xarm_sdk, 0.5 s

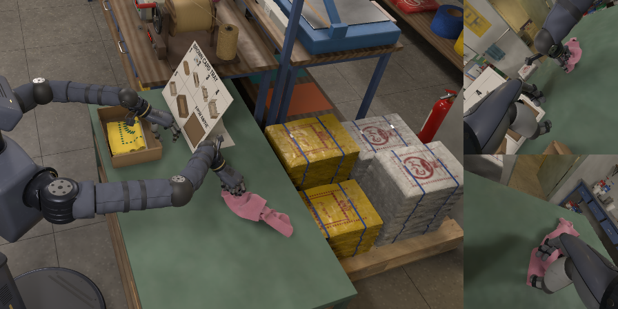R 638 -478 859, 1 -3 -100, 24 -97 3, 35, tips 15 22 124, 24 72 125, 6 72 125, -10 40 66, -21 39 60. L 603 -193 993, 11 -18 -98, -49 84 -21, 35, tips 15 -22 124, 24 -72 126, 6 -72 125, -10 -40 66, -22 -39 60. Base. Camera -447 -963 2270, 63 30 -72, 52 -85 11
right.set_servo_cartesian([638.2, -477.6, 858.9, 178.4, 0.1, 14.0])
right.set_gripper_position(311)
right.move_thumb(14.8, 21.6, 124.5)
right.move_index(23.9, 71.8, 125.3)
right.move_middle(6.5, 71.6, 125.3)
right.move_ring(-9.7, 39.9, 66.1)
right.move_little(-21.1, 38.6, 60.0)
left.set_servo_cartesian([603.3, -193.1, 992.7, -167.8, 0.0, -149.7])
left.set_gripper_position(311)
left.move_thumb(14.9, -21.7, 124.2)
left.move_index(23.5, -71.7, 125.7)
left.move_middle(6.5, -72.0, 125.3)
left.move_ring(-10.0, -40.3, 65.8)
left.move_little(-21.6, -38.8, 59.8)
base.move(0.0, 0.0, 0.0)

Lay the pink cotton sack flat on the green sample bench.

right.set_servo_cartesian([638.2, -477.9, 855.9, 178.4, 0.1, 14.1])
right.move_thumb(14.7, 21.9, 124.3)
right.move_index(23.9, 71.6, 125.6)
right.move_middle(6.6, 71.7, 125.4)
right.move_ring(-9.8, 40.1, 65.4)
right.move_little(-20.9, 38.6, 60.0)
left.set_servo_cartesian([603.3, -193.0, 992.7, -167.8, 0.0, -149.7])
left.set_gripper_position(314)
left.move_thumb(14.9, -21.8, 124.2)
left.move_index(23.6, -72.1, 125.7)
left.move_middle(6.7, -72.8, 125.4)
left.move_ring(-10.0, -40.3, 65.9)
left.move_little(-21.4, -38.8, 59.8)
